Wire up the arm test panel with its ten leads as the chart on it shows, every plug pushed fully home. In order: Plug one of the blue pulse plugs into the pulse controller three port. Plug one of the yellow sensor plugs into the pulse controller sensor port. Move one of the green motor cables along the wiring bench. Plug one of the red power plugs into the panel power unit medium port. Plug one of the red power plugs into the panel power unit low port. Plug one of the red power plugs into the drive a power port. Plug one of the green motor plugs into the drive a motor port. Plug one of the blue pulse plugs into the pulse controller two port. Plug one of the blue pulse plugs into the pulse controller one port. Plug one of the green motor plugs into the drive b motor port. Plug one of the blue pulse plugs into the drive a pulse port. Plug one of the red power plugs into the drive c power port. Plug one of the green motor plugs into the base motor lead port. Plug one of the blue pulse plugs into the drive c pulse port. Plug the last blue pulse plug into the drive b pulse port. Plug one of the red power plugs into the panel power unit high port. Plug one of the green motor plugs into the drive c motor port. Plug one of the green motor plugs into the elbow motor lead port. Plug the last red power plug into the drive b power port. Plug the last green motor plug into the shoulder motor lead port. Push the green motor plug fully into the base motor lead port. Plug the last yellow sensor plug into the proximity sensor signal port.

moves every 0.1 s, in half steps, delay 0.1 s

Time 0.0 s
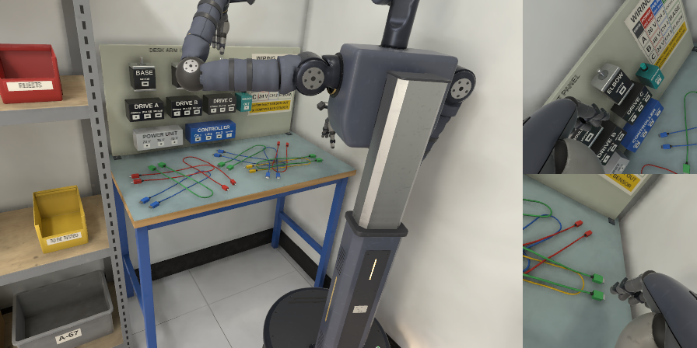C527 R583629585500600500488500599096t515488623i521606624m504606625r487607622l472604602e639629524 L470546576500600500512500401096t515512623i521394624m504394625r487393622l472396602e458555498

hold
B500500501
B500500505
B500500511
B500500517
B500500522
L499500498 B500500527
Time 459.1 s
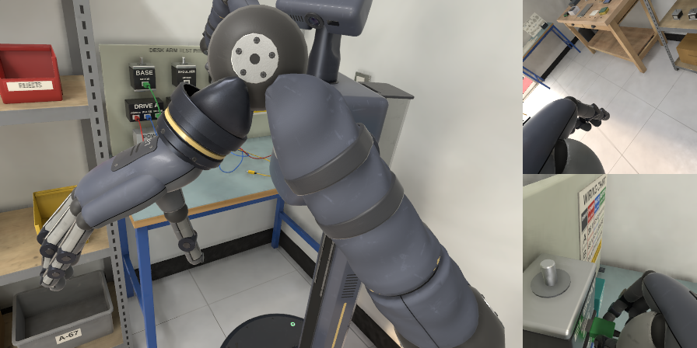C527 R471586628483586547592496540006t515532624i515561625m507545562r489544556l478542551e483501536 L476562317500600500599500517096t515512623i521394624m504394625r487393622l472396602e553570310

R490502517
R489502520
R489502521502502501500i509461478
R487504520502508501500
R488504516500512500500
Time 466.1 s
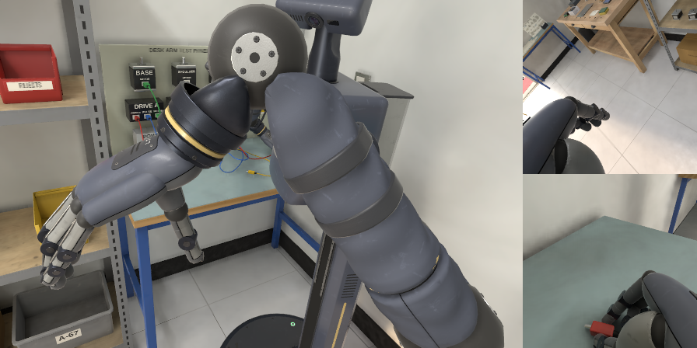C527 R540666639539580546576500435002t516533625i516558626m506543574r490540565l479539559e511569584 L475562318500600500599500517096t515512623i521394624m504394625r487393622l472396602e553571310

Rm500500497r500500497l501500497
Rt500512496i502489496m500500497r500500497
Rt499508498i501493498m500500497r500500497l500500498
R500496500500498500500t499506499i501495499m500500497r500500497l500500498
R502476501500496500500t500507498m500500497r500501498
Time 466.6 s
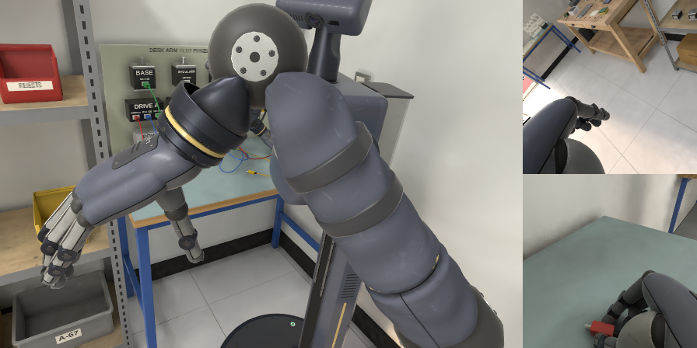C527 R540666639539580546576500435002t516533624i516558626m506544569r490540560l479539555e510568584 L475561318500600500599500517096t515512623i521394624m504394625r487393622l472396602e553571310

R503448503500492500500i501494498m500500497l500501499e461444494 Le499500498
R500420500500490500500i501492497l500501499
R501402498500488500500i501493498r500501499l500501499
R503394497499486498500i501493498
R499394496499486498500i501494498m500501499
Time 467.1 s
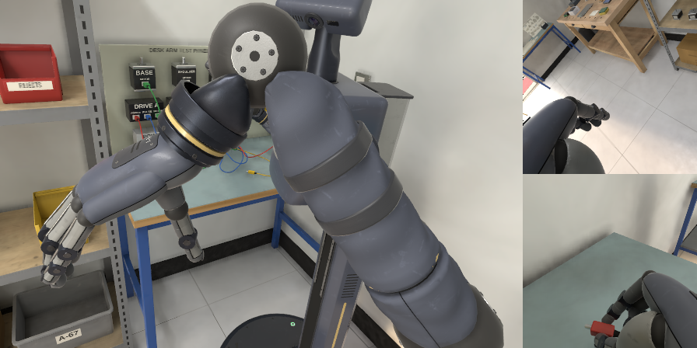C527 R541645639534580550583500444002t516534624i516558626m506544566r490541559l479540553e496548579 L475561318500600500599500517096t515512623i521394624m504394625r487393622l472396602e553570310

R499394498500488500500i501493498
R501396498498488501500
R502398485498486501500
R499406465499486498500
R491436432499488498500
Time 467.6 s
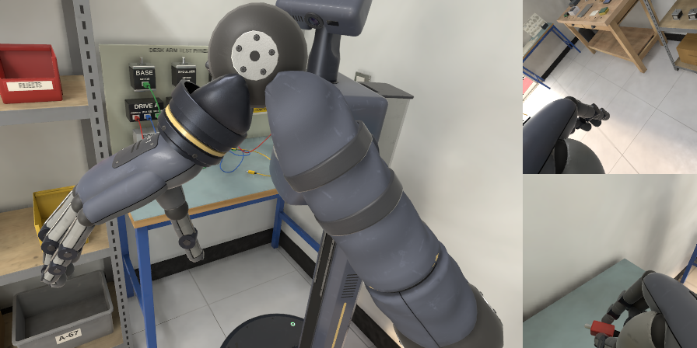C527 R540617636527580553589500455003t516534624i516558626m507545565r490541558l479541553e488525566 L476561318500600500599500517096t515512623i521394624m504394625r487393622l472396602e553571310

R479470404500490500500
R470490398500492500500
R460496403498492499500t501508498i501492497
R452498409498492499500t501509498i501491497m500500499r499501499l500501499e458474432
R442498414498492501500t502511497i502489496
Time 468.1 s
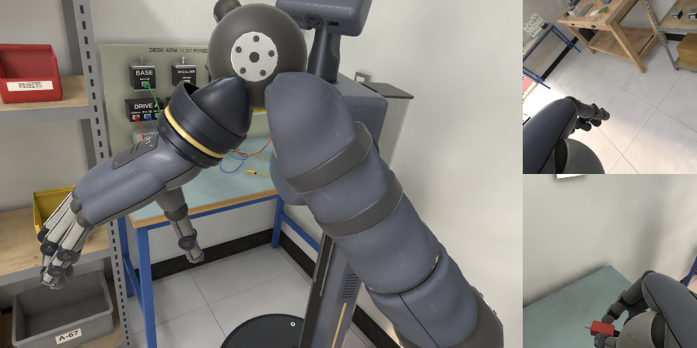C527 R531613610522580555593500463003t516534624i516558626m507545565r490542558l478541553e475515547 L475561318500600500599500517096t515512623i521394624m504394625r487393622l472396602e553571310

R430502423498492501500t502512496i502489496m500500498r500501498l500501499
R418506432498492501500t502513496i502487496l500500499
R410504441498490501500t501514496l500500499
R408498447498490501500t501513496i502486495m500500499r500501499
R410496449498492501500e494480446
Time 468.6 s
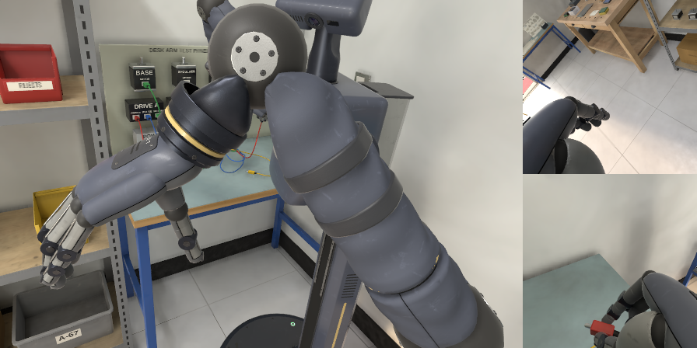C527 R509613592517581557596499472002t516534624i516558626m507545563r490543556l478542551e466511528 L475561318500600500599500517096t515512623i521394624m504394625r487393622l472396602e553571310

R410498447499490502500e498482451
R409498443499490502500
R410498441498490501500
R408502441498490501500
R407506444498490501500e492500461
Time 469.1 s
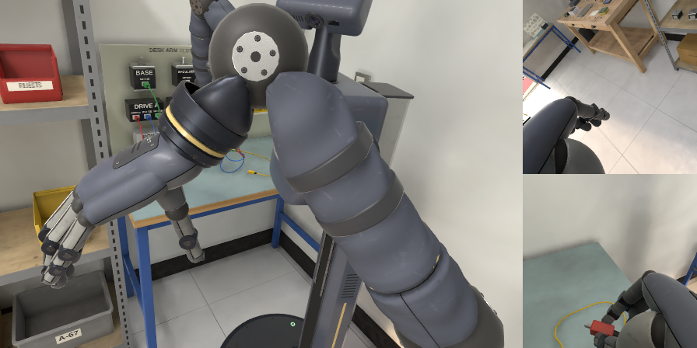C527 R485612576512581557598499481002t516534624i516558626m507545563r490543556l478542551e464508513 L475561318500600500599500517096t515512623i521394624m504394625r487393622l472396602e553571310

R407504446498490501500
R406498450496490501500
R403498461496484501500e486516452
R401502478499478502500e477528442
R409502509498470501500e479526466
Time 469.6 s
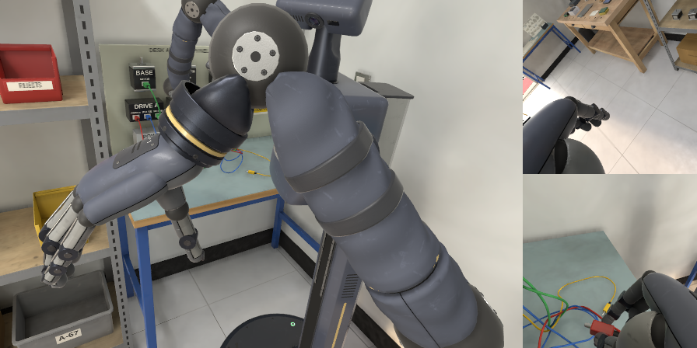C527 R460613564504582557600499494002t516534624i516558626m507545563r490543556l478542551e460512500 L476561318500600500599500517096t515512623i521394624m504394625r487393622l472396602e553571310

R423500539496466501500t501509498i502491497
R438502557496464501500t501508498i501492497
R446504564498462501500t501510497i501491497
R446506570498462501500t501512496i501489496
R440508573498464501500t502513496i502488496
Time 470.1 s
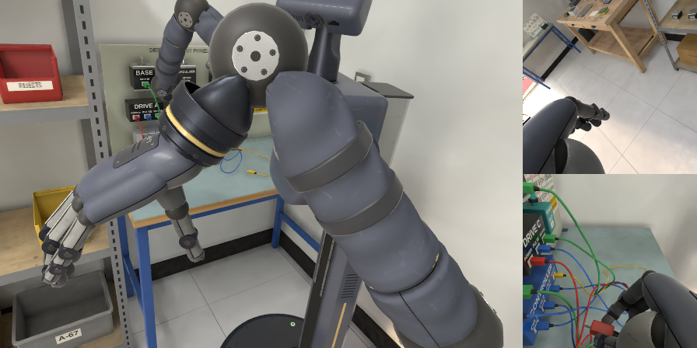C527 R441614578485584553596499527002t516534624i516558626m507545563r490543556l478542551e457516504 L476561318499600500599500517096t515512623i521394624m504394625r487393622l472396602e553571310

R444514572498468501500t502514496i503486495e487524545
R452520570500474500500i502486495e487528545
R464518559501480502500e485530529
R474514544501486502500e485528512
R484506525e488522501
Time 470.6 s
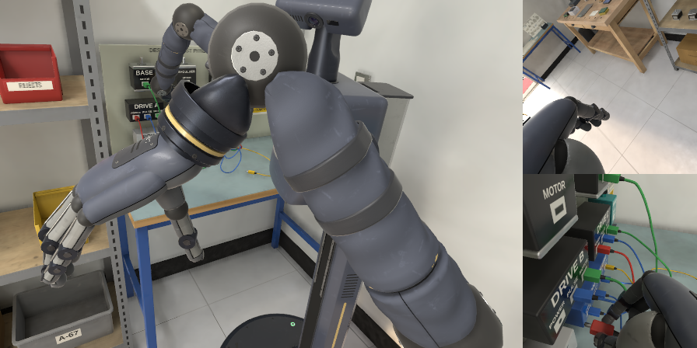C527 R429618594474584548588500548002t516534625i516558626m507545563r490543556l478542551e453524513 L475561318500600500599500517096t515512623i521394624m504394625r487393622l472396602e553571310

R491504513500496500500t501511496i502488496e491516498
R492502510t501507498i501492498e493512496
R494502510501498502500t501506498i501494498m500500501r500500501l501500501
Rm500500502r500499502
R501502502i501493498
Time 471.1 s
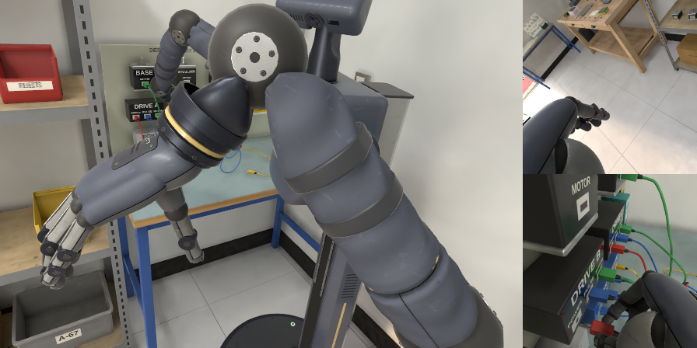C527 R427619597473584547587500550003t516534624i516558626m507545564r490543557l478542552e451526512 L475561318500600500599500517096t515512623i521394624m504394625r487393622l472396602e553571310

R500500500m500500502l500499501
hold
hold
hold
hold
